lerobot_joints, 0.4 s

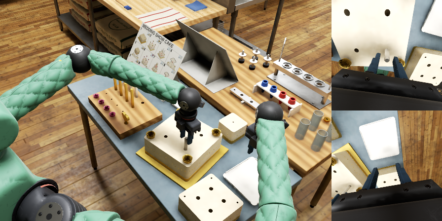R joints 111 76 -102 102 -84 97 -134, 701 -587 232, 1 0 -100, -35 -94 -1, 49. L joints 100 -1 -94 87 99 -87 67, 674 -302 179, 0 0 -100, -35 -94 -1, 36. Torso joints 539. Base. Camera -151 -743 1151, 63 41 -66, 56 -83 1
{"right_j1.pos": 111.4, "right_j2.pos": 76.2, "right_j3.pos": -102.1, "right_j4.pos": 101.6, "right_j5.pos": -83.8, "right_j6.pos": 96.6, "right_j7.pos": -134.3, "right_grip.pos": 45, "left_j1.pos": 99.7, "left_j2.pos": -0.5, "left_j3.pos": -93.6, "left_j4.pos": 87.5, "left_j5.pos": 99.0, "left_j6.pos": -86.7, "left_j7.pos": 67.1, "left_grip.pos": 33, "t1.pos": 538.8, "forward.pos": 0.0, "left.pos": 0.0, "turn_left.pos": 0.0}

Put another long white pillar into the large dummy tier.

{"right_j1.pos": 111.4, "right_j2.pos": 76.2, "right_j3.pos": -102.2, "right_j4.pos": 101.6, "right_j5.pos": -83.8, "right_j6.pos": 96.5, "right_j7.pos": -134.3, "right_grip.pos": 45, "left_j1.pos": 101.6, "left_j2.pos": 5.8, "left_j3.pos": -91.8, "left_j4.pos": 89.2, "left_j5.pos": 100.9, "left_j6.pos": -89.4, "left_j7.pos": 62.7, "left_grip.pos": 33, "t1.pos": 539.2, "forward.pos": 0.0, "left.pos": 0.1, "turn_left.pos": 0.0}
